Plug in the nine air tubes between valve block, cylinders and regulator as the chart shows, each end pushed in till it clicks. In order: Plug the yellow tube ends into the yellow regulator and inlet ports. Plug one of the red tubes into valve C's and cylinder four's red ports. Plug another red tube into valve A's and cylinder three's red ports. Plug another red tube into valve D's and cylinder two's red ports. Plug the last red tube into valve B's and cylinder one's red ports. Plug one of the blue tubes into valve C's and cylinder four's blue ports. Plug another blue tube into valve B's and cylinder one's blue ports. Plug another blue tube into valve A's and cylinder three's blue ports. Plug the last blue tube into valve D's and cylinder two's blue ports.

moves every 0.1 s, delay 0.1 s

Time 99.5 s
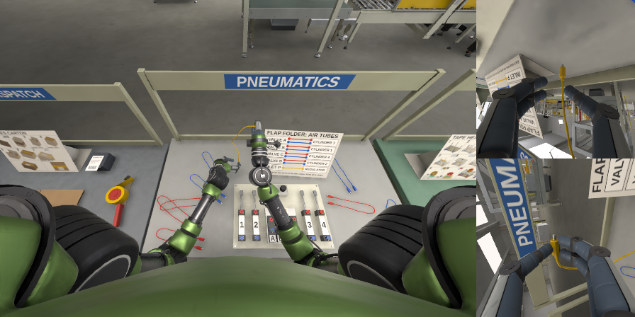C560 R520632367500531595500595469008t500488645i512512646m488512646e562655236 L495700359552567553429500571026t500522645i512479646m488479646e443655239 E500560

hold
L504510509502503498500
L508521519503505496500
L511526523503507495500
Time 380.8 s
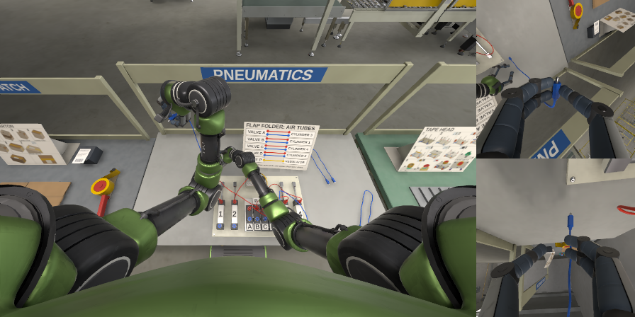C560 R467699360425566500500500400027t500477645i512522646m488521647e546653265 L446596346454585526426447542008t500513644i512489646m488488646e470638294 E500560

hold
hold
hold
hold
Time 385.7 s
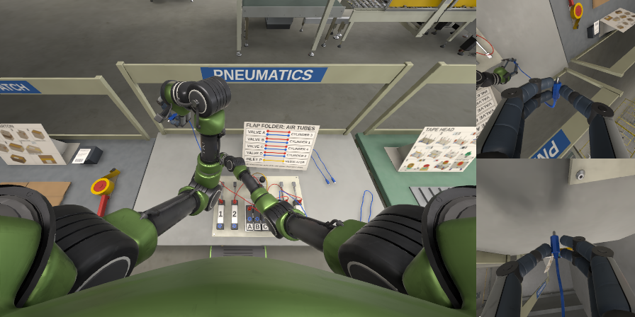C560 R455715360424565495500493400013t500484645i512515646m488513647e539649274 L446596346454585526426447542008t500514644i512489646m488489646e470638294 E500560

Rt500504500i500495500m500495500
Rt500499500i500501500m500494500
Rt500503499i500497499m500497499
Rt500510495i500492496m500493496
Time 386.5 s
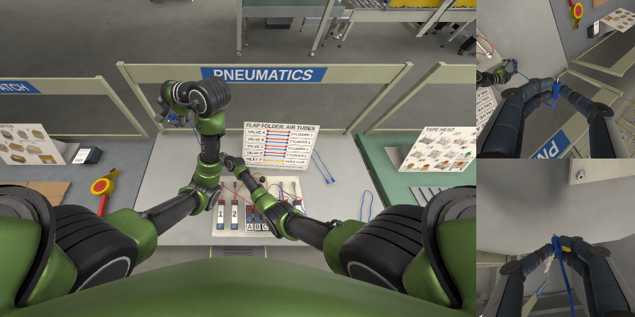C560 R455715360424565495500493400002t500490644i512512647m488505645e539649274 L446597346454585526426447542008t500514644i512489646m488489646e470638294 E500560

Rt500509497
Rt500509496
Rt500510496
Ri500486494m500495498
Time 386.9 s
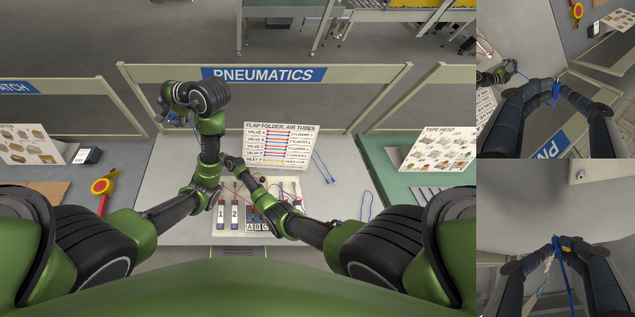C560 R455715360424565495500493400002t500490644i512512647m488505645e539649274 L446597346454585526426447542008t500514644i512489646m488489646e470638294 E500560

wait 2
R508482502507500500500t500511495i500485494 L487506494501501499500
R517463506515501499500i500485493 L473514490501502497500
R526444510523501497500t500512495i500484493m500495498 L459525486500504495500
R530433511528501495500t500513494i500483492m500494497 L453532485499505494500
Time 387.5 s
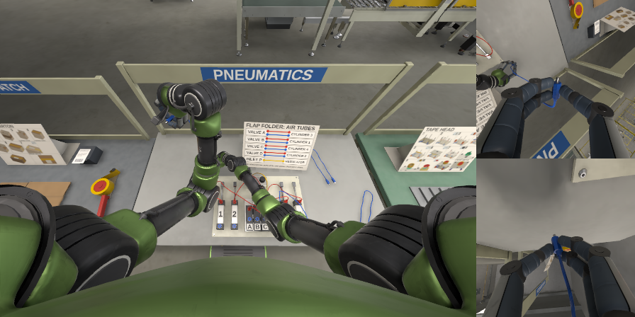C560 R457710361425566500500500400001t500490644i512512647m488505645e541651270 L442599345456585527426448543008t500514644i512489646m488489646e467640292 E500560

R531427512530501492500 L454542488495508494500
R531425513531502490500 L463550493491511494500
R529424513530503488500m500495498 L484556504488518493500
R529424513530504487500 L506557513489524492500
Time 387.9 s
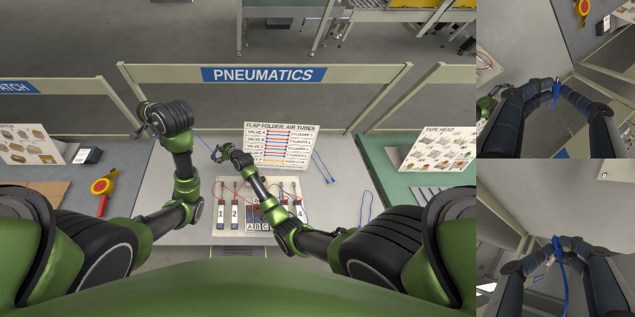C560 R468686366431568524500534406001t500490644i512512646m488504645e549654260 L427612342464590526427456552008t500514644i512489646m488489646e453648282 E500560

R528424513530505485500 L525553520492529489500
R527424512530506484500 L536548523496531487500
R526423511529507484500 L542542524500531484500
R524423511528508484500 L545539524503530482500
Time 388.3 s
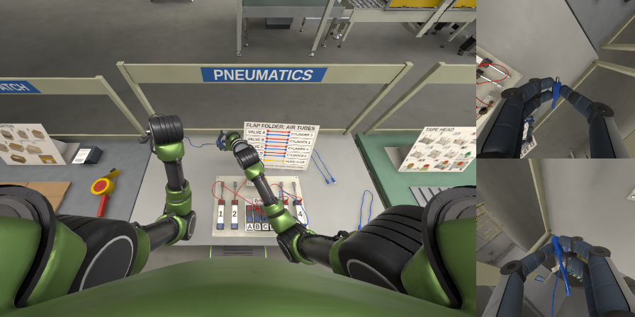C560 R478660372444565552505565424000t500491643i512512647m488504645e551655255 L432632348483596524443471577008t500514644i512489646m488489646e448652269 E500560

R523423512527510484500 L546536524506528479500
R522423512527512484500 L547533524509525475500
R522423512526513484500 L547531524511521472500
R521423511525514485500t500512495i500482491m500497499 L547529523511517469500
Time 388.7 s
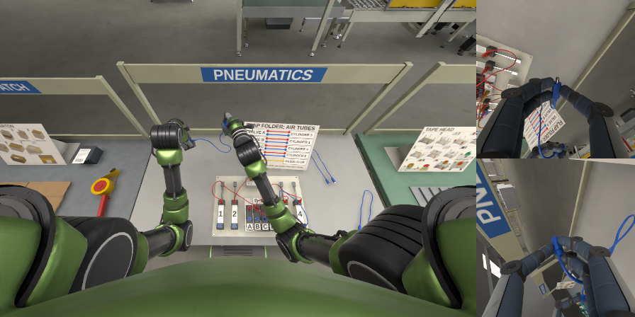C560 R487633377464553577512585448000t500491643i512512647m488504645e550654257 L449645357515595529466478591008t500514644i512489646m488489646e446654261 E500560

R521423511524514486500 L547528522511512467500
R520423511523515487500 L546526522510508466500
R519423511522516488500t500513494i500486494m500492496 L546526522509504465500
R518422511521517490500 L546526522507501465500
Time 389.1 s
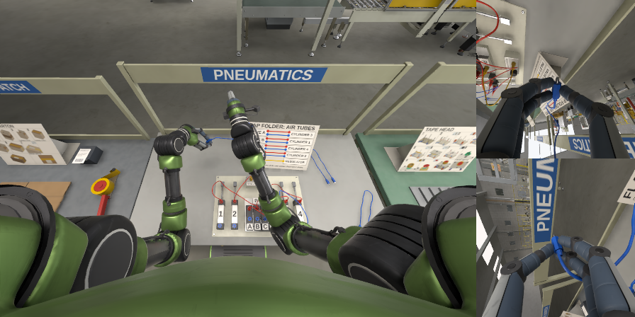C560 R495605382486532594522593472000t500491643i512512646m488504645e545653264 L466655365553578534473478594008t500514644i512489646m488489646e445655253 E500560

R517423511519517491500 L548527523505499464500
R517423511518517492500 L549527523503497464500
R516425511516516494500 L548526522501495468500
R515429510515515495500 L545524521499495473500
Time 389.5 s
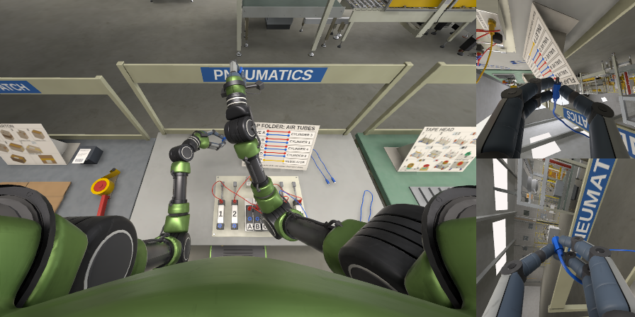C560 R501578386508509599529595489000t500492643i512513647m488502644e537648276 L483664373580546537466485593008t500514644i512489646m488489646e446655251 E500560

R512441508512512497500 L538520517498496480500
R509455505509509498500 L530515513497497486500t500491497i500510496m500510496
R506473502505505499500 L519509507498498492500t500497499i500503499m500503499
Lt500501500i500499500m500499500
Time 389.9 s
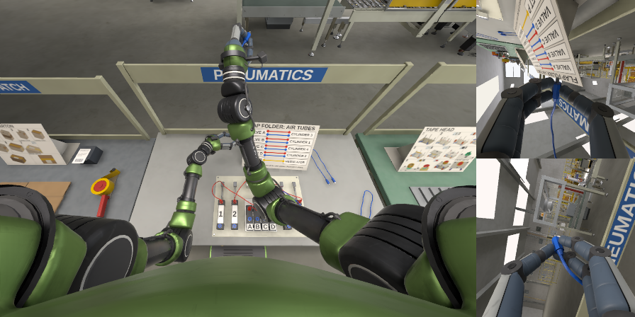C560 R506556390524494597533595498000t500492643i512513647m488502644e529641287 L496671380588524541458498591008t500514644i512489646m488489646e447655255 E500560

R502496498 Lt500502500i500498500m500498500
R501498497501500500500 Lt500503500i500497500m500496500
R501499498 Lt500504500i500496500m500496500
Lt500505500i500493500m500493500
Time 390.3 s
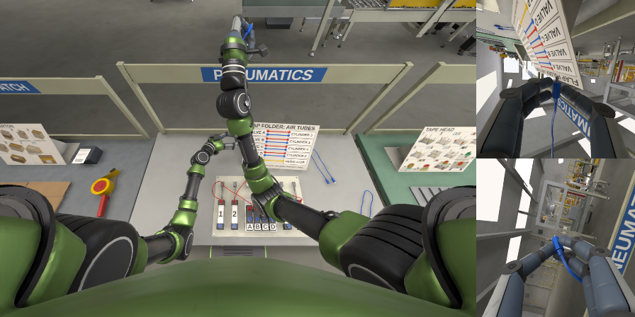C560 R506553390526492596533594500000t500492643i512513647m488502644e528640289 L498672381588521542457500590012t500517645i512487646m488487646e447655256 E500560

Li500493500
Lm500495500
Lm500497501
Lt500501501
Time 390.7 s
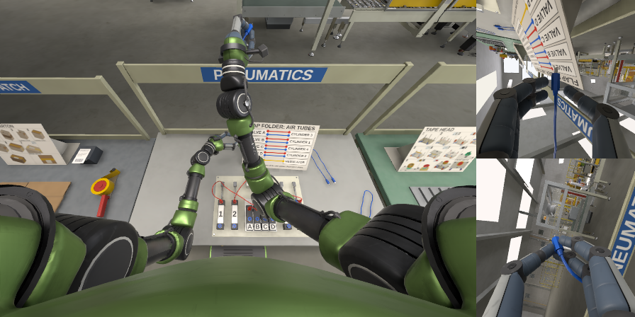C560 R506553390526491596533594500000t500492643i512513647m488502644e528640289 L498672381588521542457500591024t500521645i512480646m488481646e447655256 E500560

L500499498
L499498498
L493495495500501502500
L488492493499502505500
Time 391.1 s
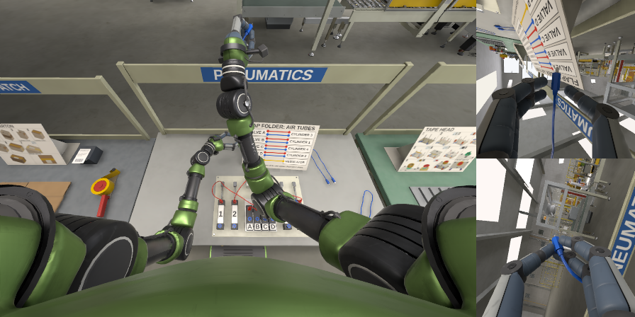C560 R506553390526491596533594500000t500492643i512513647m488502644e528640289 L498672381588521542458500591026t500522646i512479646m488479647e447655256 E500560

L487488492497504512500
L490486494494506518500
L494484496491505523500
L496484497489502525500
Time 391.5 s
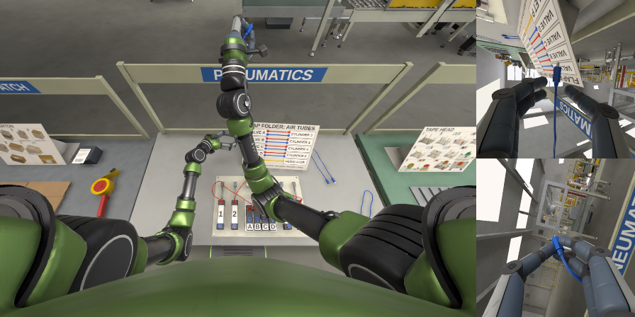C560 R506553390526491596533594500000t500492643i512513647m488502644e529640289 L494669379587533537462498592026t500522646i512479646m488479647e447655255 E500560

L498483498488497524500i500500501
L499483498489494521500
L499487498493494515500
L499492498496496509500
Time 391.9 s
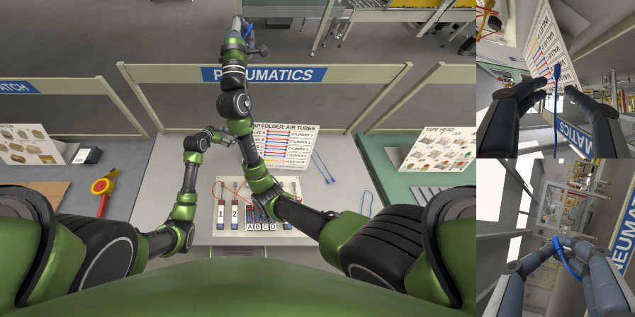C560 R506553390526491596533594500000t500492643i512513647m488502644e528640289 L493664378574560531461500592026t500522646i512479647m488479647e448654261 E500560

hold
hold
L501499499500500501500
hold
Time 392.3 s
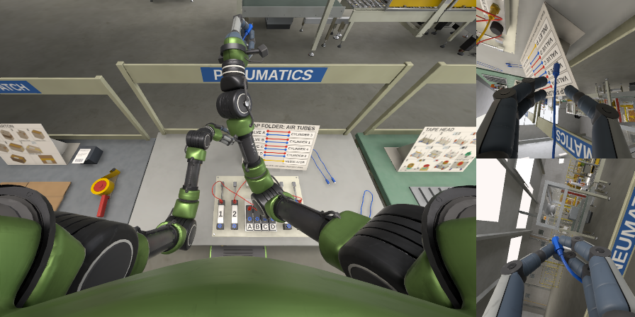C560 R506553390526491596533594500000t500492643i512513647m488502644e528640289 L492662378568567532458500591026t500522646i512479647m488479647e449653263 E500560

hold
hold
hold
R502499498
hold
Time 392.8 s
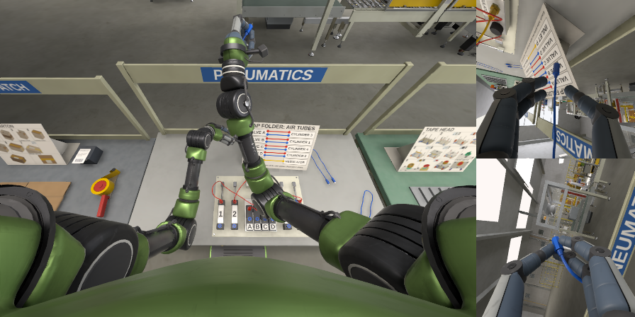C560 R506553390526491596533594500000t500492643i512513647m488502644e528640289 L492662378567567532458500591026t500522646i512479647m488479647e449653263 E500560

R502499498
hold
hold
hold
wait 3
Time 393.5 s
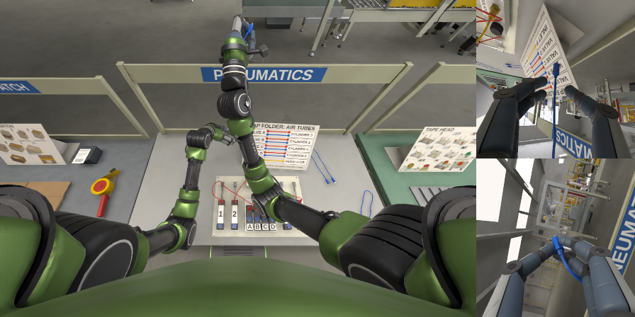C560 R507553390526491596533594500000t500492643i512513647m488502644e529640289 L492662378567567531458500591026t500522646i512479647m488479647e449653263 E500560

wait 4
L502509499504501493500
L504519499508501487500
L506526500510500482500
L508524502510499483500
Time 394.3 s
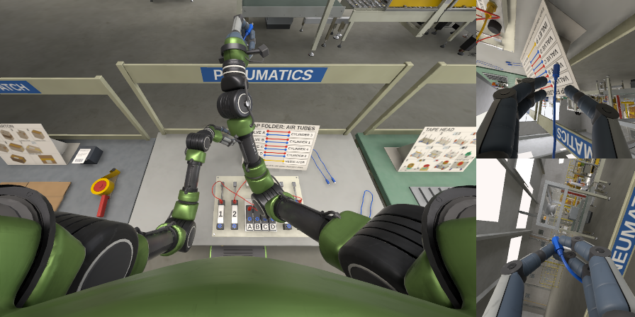C560 R507553390526491596533594500000t500492643i512513647m488502644e528640288 L493665378572562533459499591026t500522646i512479647m488479647e448654261 E500560

L510518503507498488500
L511513504
L509506503
L506503502
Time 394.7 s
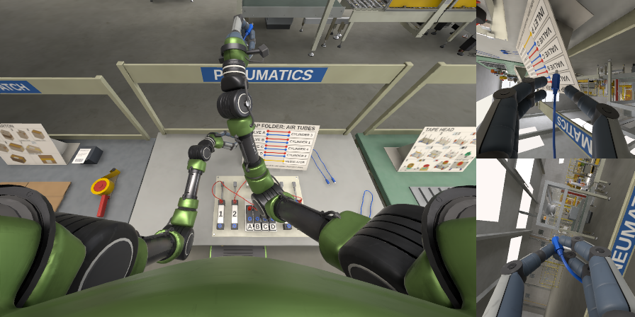C560 R507553390526491596533594500000t500492643i512513647m488502644e529640289 L496672379580546539457498590026t500522646i512479647m488479647e448655256 E500560

hold
hold
hold
hold
hold
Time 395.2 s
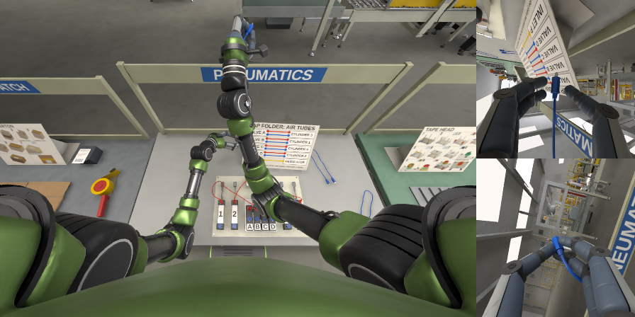C560 R507553390526491596533594500000t500492643i512513647m488502644e529640289 L498673380580546539457498590026t500522646i512479647m488479647e448654257 E500560

L501499499
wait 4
L501499499499500501500t500494500i500506500m500506500
L502498499499500502500
L503498499499500502500t500494500i500506500
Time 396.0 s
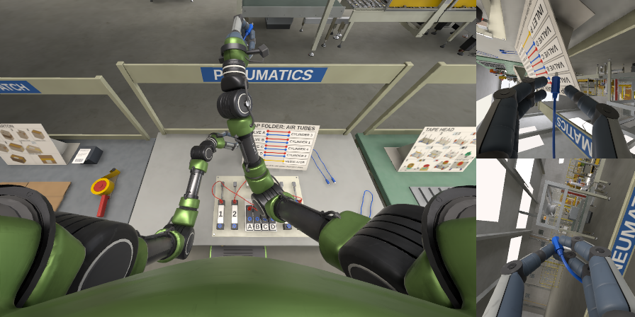C560 R507553390526491596533594500000t500492643i512513647m488502644e529640289 L498673380579546539457498590025t500521646i512480647m488480647e448654257 E500560

Lt500494500i500506500m500506500
L501499499t500494500i500506500m500506500
Lt500494500i500506500m500506500
Lt500499499i500502499m500506499
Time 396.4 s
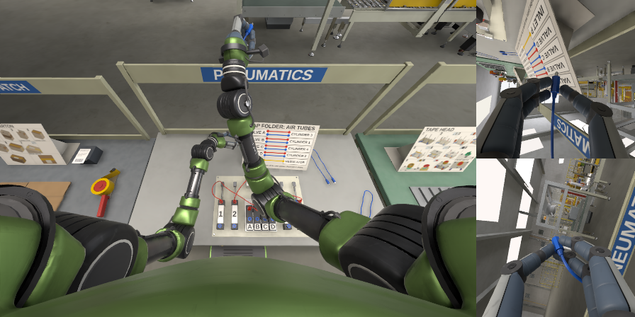C560 R507553390526491596533594500000t500492643i512513647m488502644e529640289 L498673380579548539457498590010t500514646i512487647m488487647e448654257 E500560

Lt500500499m500503500
Lt500492497i500508497m500505498
Lt500485494i500512496m500508497
Lt500485494m500508496
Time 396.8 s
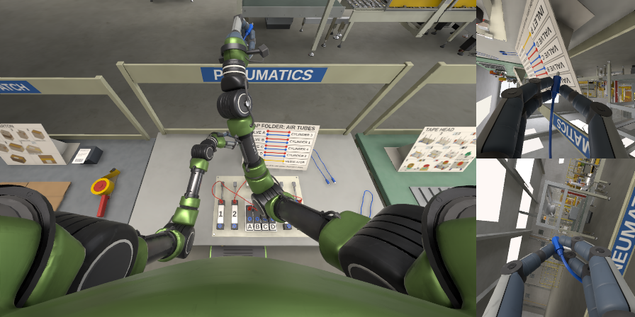C560 R507553390526491596533594500000t500492643i512513647m488502644e529640289 L498673380579548539457498590007t500513646i512488647m488490647e448654257 E500560

Li500512495m500508496
Lt500489495
B500498500
Li500513495 B499491500
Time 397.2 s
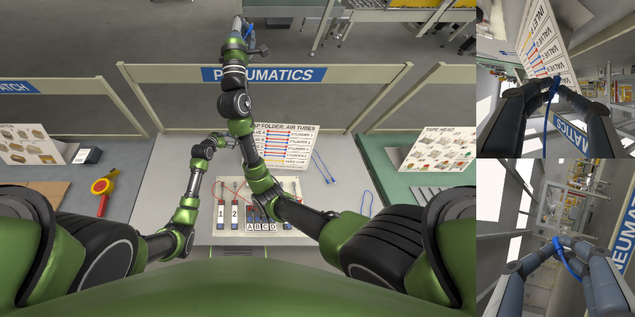C560 R507553390526491596533594500000t500492643i512513647m488502644e529640289 L498673380579548539457498590004t500510645i512488647m488491646e448654257 E500560

B497480500
B495469500
L506499498500500501500 B493459500
B492450500
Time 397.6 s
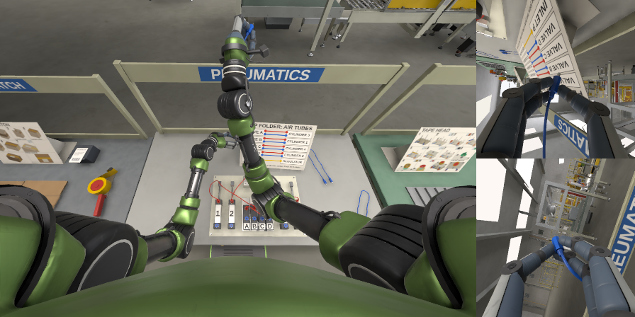C560 R508553390526491596533594500000t500492643i512513647m488502644e532640288 L500673380579548539457498590004t500510645i512488647m488491646e451654257 E500560

B491443500
B490438500
B489435500
B489432500
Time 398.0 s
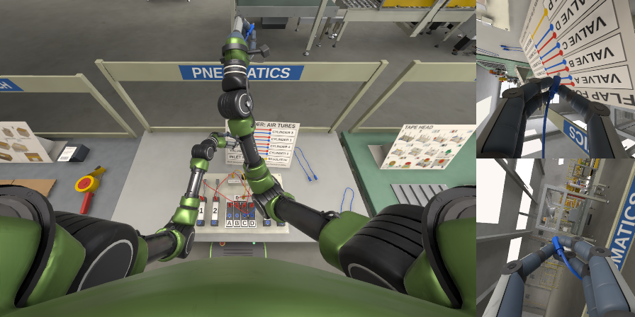C560 R507553390526491596533594500000t500492643i512513647m488502644e529640289 L498673380578548539457498590004t500510645i512488647m488491646e448654258 E500560

B489431500
B489432500
B489436500
L501499499 B490441500
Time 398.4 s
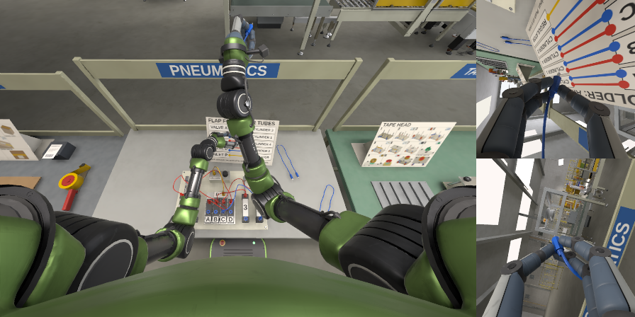C560 R507553390526491596533594500000t500492643i512513647m488502644e528640289 L498673380578548539457498590004t500510645i512488647m488491646e448654257 E500560

B491447500
B493454500
B494463500
B496473500
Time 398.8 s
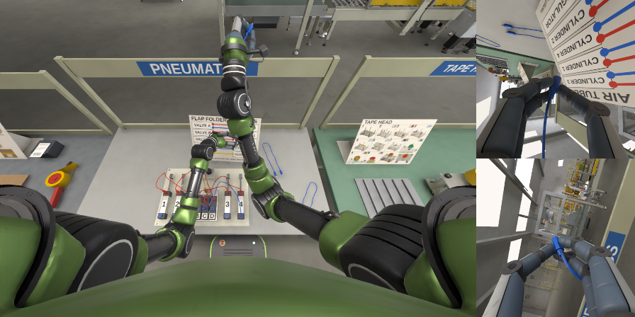C560 R507553390526491596533595500000t500492643i512513647m488502644e527640289 L498673380578549539457498590004t500510645i512488647m488491646e446654258 E500560

B498484500
hold
hold
Li500514494m500507497
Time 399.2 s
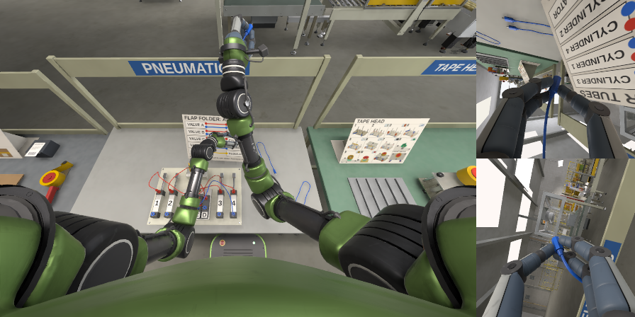C560 R506553390526491596533595500000t500492643i512513647m488502644e526640289 L497673380578549539457498590004t500510645i512488647m488491646e446654258 E500560

hold
hold
hold
hold
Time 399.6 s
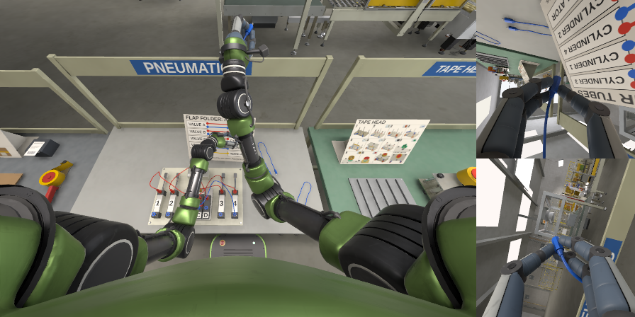C560 R507553390526491596533594500000t500492643i512513647m488502644e529640288 L498673380579548539457498590004t500510645i512488647m488491646e449654257 E500560

hold
hold
hold
hold
